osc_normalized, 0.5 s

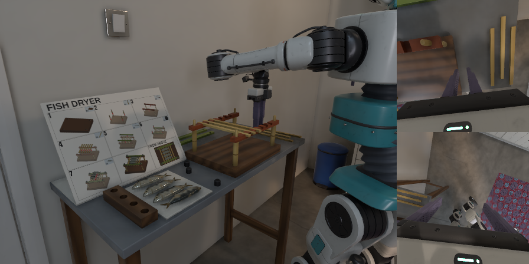R 340 -272 263, 0 0 -100, -77 -64 0, 128. L 463 182 86, -1 0 -100, 53 -85 0, 25. Base. Camera -530 732 412, 92 -25 -31, -27 -96 0

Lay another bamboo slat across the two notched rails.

[0.000, 0.000, 0.000, 0.000, 0.000, 0.000, -1.00, 0.330, -0.504, -0.281, 0.001, 0.002, -0.007, 0.61, 0.000, 0.000, 0.000]
